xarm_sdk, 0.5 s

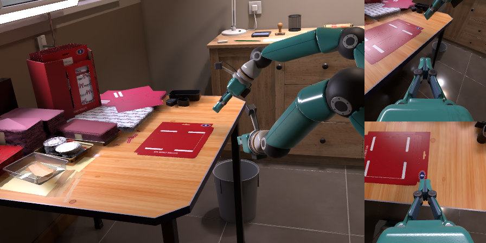R 699 -377 63, 66 10 -74, 11 -99 -4, 0. L 572 -174 37, 52 -78 -35, -83 -56 0, 0. Camera 338 927 563, 33 -87 -37, -94 -32 -10
right.set_servo_cartesian([699.2, -376.6, 62.5, -177.0, -42.1, 4.2])
right.set_gripper_position(0)
left.set_servo_cartesian([572.1, -173.9, 36.6, 179.7, -69.4, -55.6])
left.set_gripper_position(0)

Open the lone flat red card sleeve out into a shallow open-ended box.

right.set_servo_cartesian([744.6, -366.7, 48.1, -179.7, -39.2, 4.8])
right.set_gripper_position(3)
left.set_servo_cartesian([582.8, -217.7, -1.2, 179.8, -66.2, -54.9])
left.set_gripper_position(1)
